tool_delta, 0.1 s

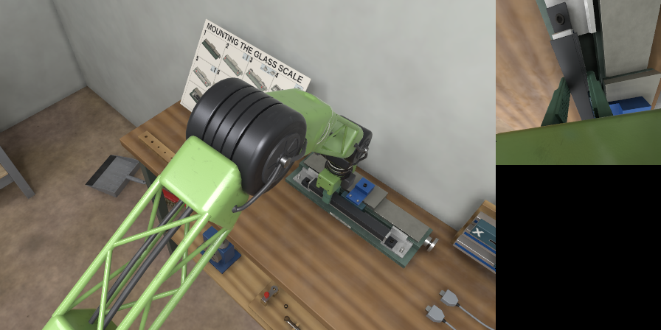R 232 937 630, 0 100 0, 69 0 72, 29. Base. Camera 1851, 0 78 62, 100 0 0

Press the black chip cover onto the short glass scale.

R498500501500500499471 B500500500
